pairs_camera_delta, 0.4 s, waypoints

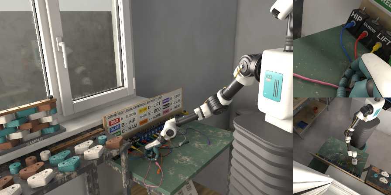R 23 376 1413, -4 99 10, -94 -7 33, 0, tips 18 36 106, 20 48 108, 6 44 68, -10 40 61, -21 40 55. Base. Camera 783, -4 -95 -30

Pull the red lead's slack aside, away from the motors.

position x=+1 y=+2 z=-15 rotation rx=-0.6 ry=-1.2 rz=-0.4 thumb thumb_x=+3 thumb_y=+24 thumb_z=-16 index index_x=+5 index_y=-21 index_z=-19 middle middle_x=+0 middle_y=+0 middle_z=-5 ring ring_x=+0 ring_y=+1 ring_z=-4 little little_x=+0 little_y=+1 little_z=-3 | base forward=+0 left=+0 turn_left=+0.0
